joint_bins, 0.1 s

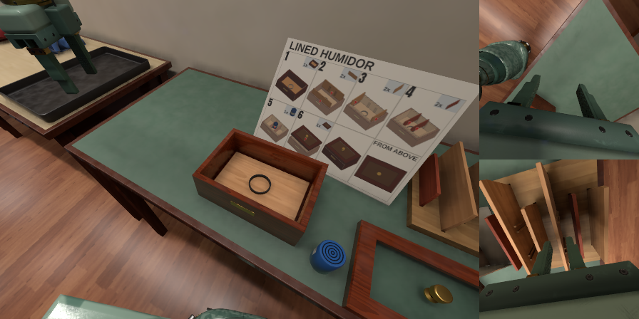R joints 81 73 -63 80 -138 121 -16, 484 -535 120, 0 0 -100, -35 -94 0, 26. L joints 119 63 -86 92 157 -143 8, 484 388 271, 0 -1 -100, 99 17 0, 66. Torso joints 278. Base. Camera 166 13 468, 63 11 -77, 17 -99 0

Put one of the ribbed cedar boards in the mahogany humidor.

125 128 128 128 130 124 130 60 128 128 128 128 128 128 128 153 128 128 128 128
